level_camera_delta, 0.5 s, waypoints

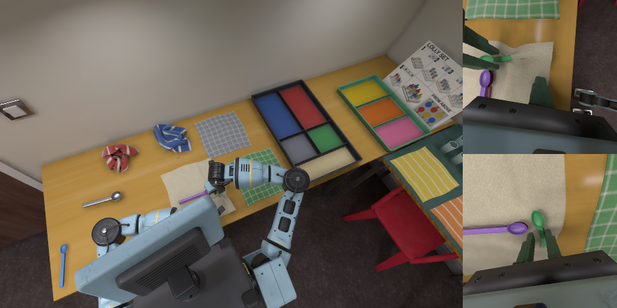R -21 1095 376, 1 100 0, 85 0 53, 22. L -17 1106 267, 38 84 38, 30 28 -91, 0. Base. Camera 1943, 4 89 46, 100 -4 0

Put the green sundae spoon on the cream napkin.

R500513501 L500503500500500500503
